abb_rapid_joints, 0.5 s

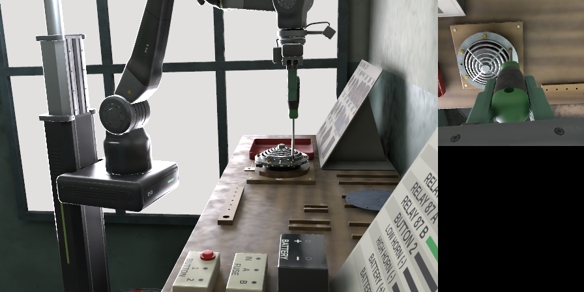R joints 3 34 62 0 84 -19, 605 -96 220, 0 0 -100, 27 -96 0, 31. Torso joints 424. Base. Camera 893 -1253 378, -38 90 -23, 92 38 -4
MoveAbsJ [3.1,33.5,62.4,-0.2,84.2,-18.6], vmax, fine, tool0;
g_MoveTo 31.4;
Set_torso [423.9];
Set_base [0.0,0.0,0.0];

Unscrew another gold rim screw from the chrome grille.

MoveAbsJ [3.4,34.0,61.9,0.3,84.3,-77.8], vmax, fine, tool0;
g_MoveTo 21.4;
Set_base [0.1,-0.1,0.0];
